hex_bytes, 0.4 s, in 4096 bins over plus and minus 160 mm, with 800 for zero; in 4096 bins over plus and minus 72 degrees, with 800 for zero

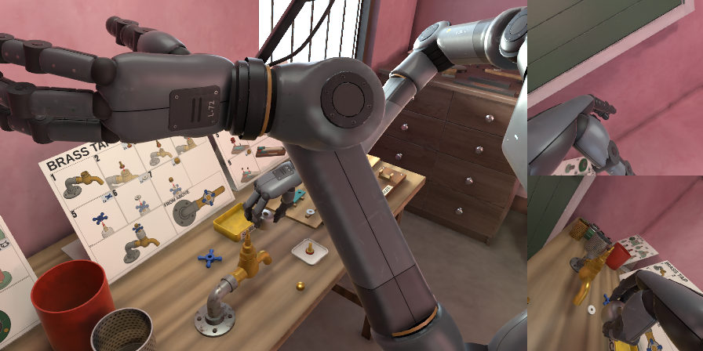R 9 611 749, -24 97 0, -87 -22 -44, 35, tips 17 22 123, 26 72 125, 6 76 124, -14 42 56. L -156 96 332, -86 -17 49, 49 2 87, 96, tips 17 13 122, 29 -106 123, 6 -107 125, -18 -107 121. Base. Camera 721, 0 55 84, 100 0 0

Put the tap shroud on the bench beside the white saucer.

75F677B219208B4707C96800800800800800800800800800800800800800800800800800800000800800800800800800800800800800800800800800800
